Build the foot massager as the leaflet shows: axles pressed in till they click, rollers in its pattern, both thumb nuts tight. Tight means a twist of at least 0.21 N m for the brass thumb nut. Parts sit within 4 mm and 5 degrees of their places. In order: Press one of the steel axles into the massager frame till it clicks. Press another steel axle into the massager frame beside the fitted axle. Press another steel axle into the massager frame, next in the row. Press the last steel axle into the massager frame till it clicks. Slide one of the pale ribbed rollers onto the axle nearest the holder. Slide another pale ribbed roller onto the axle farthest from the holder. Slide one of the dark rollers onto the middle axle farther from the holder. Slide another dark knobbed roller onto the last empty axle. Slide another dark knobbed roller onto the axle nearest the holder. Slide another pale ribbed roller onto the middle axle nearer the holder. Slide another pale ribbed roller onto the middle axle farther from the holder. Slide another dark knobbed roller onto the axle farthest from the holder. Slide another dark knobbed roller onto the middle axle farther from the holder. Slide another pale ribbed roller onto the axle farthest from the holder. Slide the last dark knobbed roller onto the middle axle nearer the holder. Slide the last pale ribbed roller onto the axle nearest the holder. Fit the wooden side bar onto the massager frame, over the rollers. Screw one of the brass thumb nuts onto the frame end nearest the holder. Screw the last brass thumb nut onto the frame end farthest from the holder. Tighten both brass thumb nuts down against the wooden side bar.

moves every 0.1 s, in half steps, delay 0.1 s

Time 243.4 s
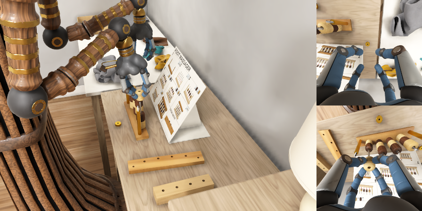C534 R476659508520598501563486577032t500475679i526500678m500526679r474500679e400613427 L476656595500600500413500550059t500539679i539501679m500461679r461500679e383615559

R498522497
R499536498
R499552498
R499554498i488501493r514499493
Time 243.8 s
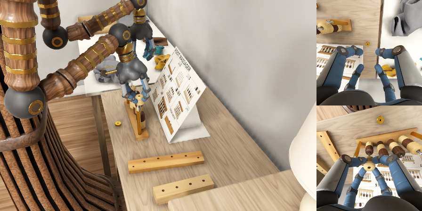C534 R476665508520598501563486577032t500475679i526500678m500526679r474500679e398613426 L476656595500600500413500550059t500539679i539501679m500461679r461500679e383615559

R499548498t500511495i486501493m500485493r515499493
R496528497t500512494i484501492m500483492r517499491
Rt500513494m500482491r518499491
Rt500511494i486501493m500485492r516499492
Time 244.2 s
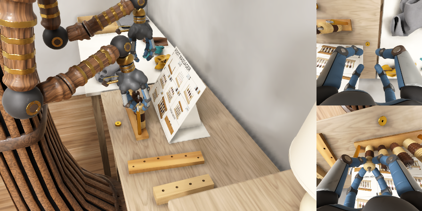C534 R476675508520598501563486576032t500475679i526500678m500526679r474500679e397613425 L476656595500600500413500550059t500539679i539501679m500461679r461500679e383615559

Rt500509496i489501495m501487494r513499494
R499500498t500507497i492501496m500490496r510499495
Rt500502499i497500499m500497499r503500499
R499500498t500499500i501500500m500501500r499500500
Rr499500500
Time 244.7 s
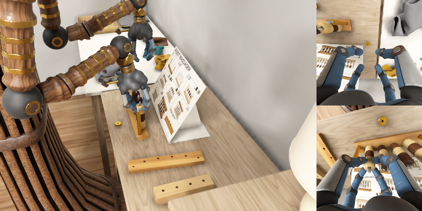C534 R476675508520598501563486577034t500474679i527499678m500527679r473500679e397613425 L476656595500600500413500550059t500539679i539501679m500461679r461500679e383615559

R499498498t500499500i501500500m500501500r499500500
R499496498t500498499i502500499m500502499r498500499
R499492498t500494499i506500499m500505499r494500499
R497476499t500489499i512500500m500510499r489500499
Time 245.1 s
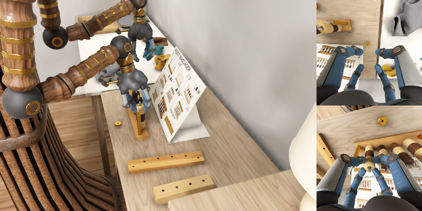C534 R476675508520598501563486577038t500472679i528499678m500529679r472500679e397613425 L476656595500600500413500550059t500539679i539501679m500461679r461500679e383615559

R498458497500498500500t500485500i516501501m500515500r485500500
R501440493500494500500t500483500i519501501m500517500r483500500
R504434486498490501500t500483501i519500501m500518501r482500501
R511448475497482502500t500483500i519500500m500518500r482500500
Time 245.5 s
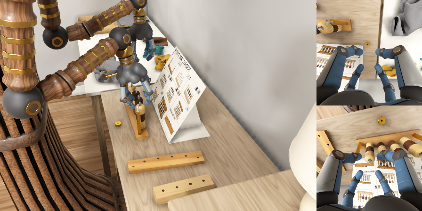C534 R476665507520598502560486579073t500453679i547500678m500545678r455500679e397613425 L476656595500600500413500550059t500539679i539501679m500461679r461500679e383615559

R517466465493472504500t500487500i513500500m500514500r486500500
R520480459493468504500i507500500
R521490456493466504500i502500500
R521496456493464504500
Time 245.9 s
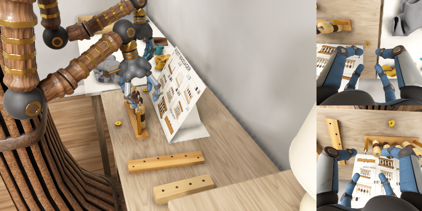C534 R480658500517598502542491590104t500438679i562500679m500561679r439500679e398613425 L476656595500600500413500550059t500539679i539501679m500461679r461500679e383615559

R519500457493464504500
R518504455493464504500
R520506454493464504500
R521506456495464503500
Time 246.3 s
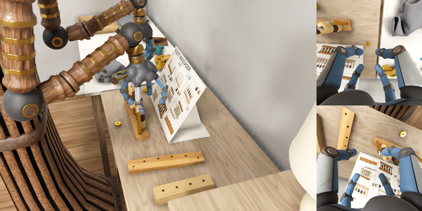C534 R485658490513599502515496599105t500438679i562500679m500562679r438500679e399613423 L476656595500600500413500550059t500539679i539501679m500461679r461500679e383615559

R519508457495466503500
R521510456495466503500
R521510456495464503500
R521510456495464503500
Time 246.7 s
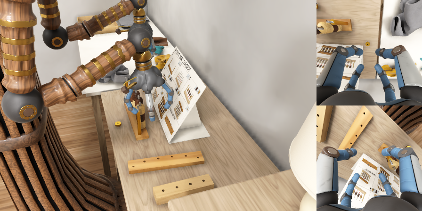C534 R489660481510599502487500599105t500438679i562500679m500562679r438500679e399613421 L476656595500600500413500550059t500539679i539501679m500461679r461500679e383615559

R519510457495464503500
R519514457496464505500
R519518457497464504500
R519520457497464504500
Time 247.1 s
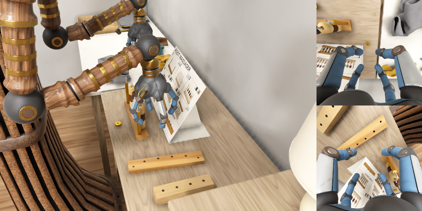C534 R495664470506600501456502590105t500438679i562500679m500562679r438500679e401613420 L476656595500600500413500550059t500539679i539501679m500461679r461500679e383615559

R519524457497464504500
R521532456497466504500
R521540456497466502500
R520552459498464501500
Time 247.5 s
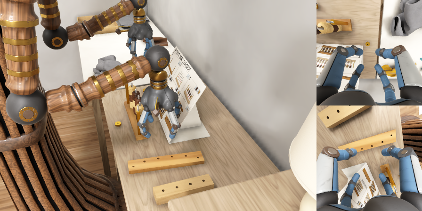C534 R499670462503600501436501577105t500438679i562500679m500562679r438500679e403613419 L476656595500600500413500550059t500539679i539501679m500461679r461500679e383615559

R518566462499466503500
R513580470499476503500
R509586479500484500500
R503572489499492498500
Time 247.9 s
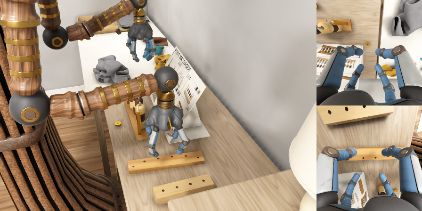C534 R503689454499600501419499559105t500438679i562500679m500562679r438500679e405614419 L476656595500600500413500550059t500539679i539501679m500461679r461500679e383615559

R498548497499498498500
R497524499
R497508499
hold
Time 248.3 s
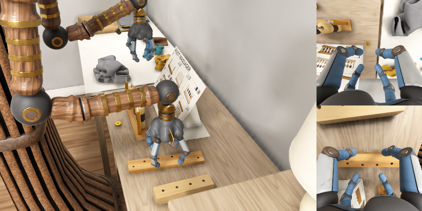C534 R503696454500600500418500558105t500438679i562500679m500562679r438500679e406614419 L476656595500600500413500550059t500539679i539501679m500461679r461500679e382615559

hold
hold
R496508500t500505500i495500500m500495500r505500500
R493518499
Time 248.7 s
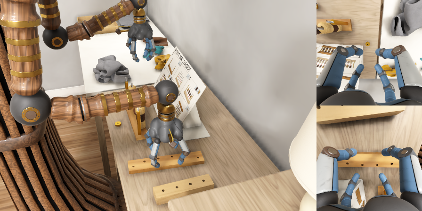C534 R503696454500600500419500558105t500438679i562500679m500562679r438500679e405614419 L476656595500600500413500550059t500539679i539501679m500461679r461500679e383615559

R495524498t500505500i495500500r505500500
R497526499t500505500i495500500m500495500r505500500
R497524499t500505500i495500500m500495500r505500500
R498522501499502498500t500505500i495500500m500495500r505500500
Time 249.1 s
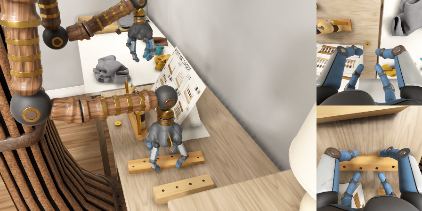C534 R502702454500600500419500558092t500445679i556500679m500556679r444500679e406614419 L476656595500600500413500550059t500539679i539501679m500461679r461500679e383615559

R498514501t500505500i495500500m500495500r505500500
R499506498t500505500i495500500m500495500r505500500
R499502498t500499500i499500500m500495500r500499500
R497502499t500504499i494500499m501494499r506499499
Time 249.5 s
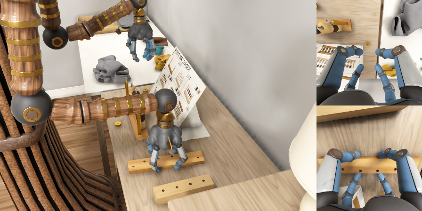C534 R502704454500600500419500559082t500449679i551499679m499551679r448501679e406614419 L476656595500600500413500550059t500539679i539501679m500461679r461500679e383615559

Rt500509497i488501496m501488496r513499496
Rt500514496i482501494m502483494r519499494
hold
R499496498i486503496r516496495
R497478499i488505497m504485496r515494496
